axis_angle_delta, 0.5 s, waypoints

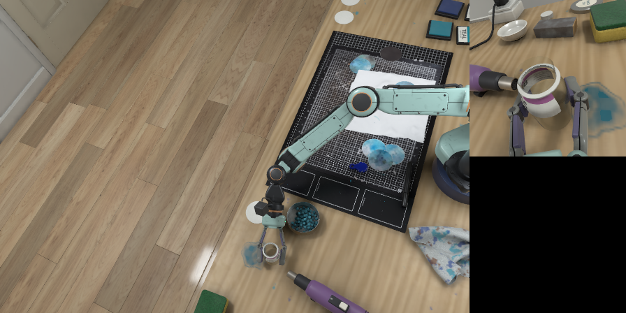R -8 547 32, -81 46 -36, 49 87 0, 42. Camera -234 558 956, 49 -2 -87, -34 -92 -17

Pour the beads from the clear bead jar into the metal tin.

position: 0.0 0.0 0.0; rotation: 0.28 -0.13 -0.95 0.1; gripper: 6.9
